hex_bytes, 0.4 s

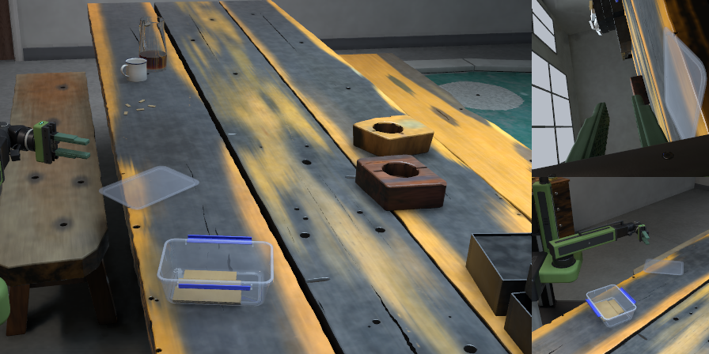R -476 845 1930, 96 2 -26, -2 100 1, 30. Camera 969, 2 43 90, 100 -4 0

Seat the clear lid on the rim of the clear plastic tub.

8029FC806800800800BA3
